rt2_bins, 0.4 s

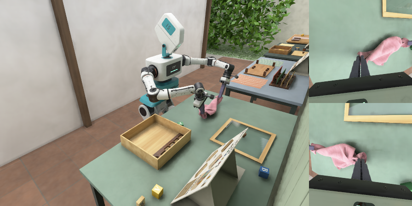R 524 -129 72, -2 41 -91, 2 -91 -41, 3. L 510 205 71, 0 -40 -91, 2 -91 40, 4. Base. Camera 1051 -1226 801, -60 64 -48, 74 67 -3

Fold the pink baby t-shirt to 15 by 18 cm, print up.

0 170 129 106 119 128 128 251 164 128 108 138 129 129 255 128 128 128
